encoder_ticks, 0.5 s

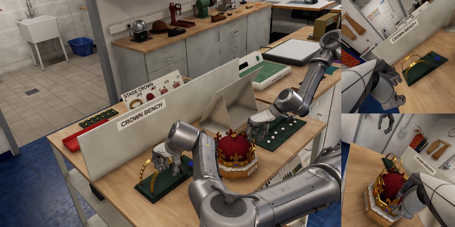R joints 92 57 -115 133 12 -40 95, 525 -33 995, 11 11 -99, 70 69 15, 5, tips 16 36 134, 17 66 135, 7 47 80, -11 43 71. L joints 45 99 -47 129 67 -57 56, 568 425 1101, 0 0 -100, -100 0 0, 34, tips 14 -26 134, 25 -75 135, 7 -75 135, -11 -76 131. Torso joints 755. Base. Camera -81 898 1797, 68 -53 -50, -66 -74 -11
3100,2698,744,3563,2187,1595,3132,5,16,36,134,17,66,135,7,47,80,-11,43,71,2565,3171,1519,3515,2807,1402,2683,34,14,-26,134,25,-75,135,7,-75,135,-11,-76,131,755,0,0,2048

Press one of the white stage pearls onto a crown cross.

3203,2725,723,3594,2261,1624,3132,5,16,35,134,17,66,135,7,47,80,-11,43,72,2566,3171,1519,3514,2808,1401,2683,34,15,-25,134,25,-76,135,7,-75,135,-11,-75,131,754,0,0,2048
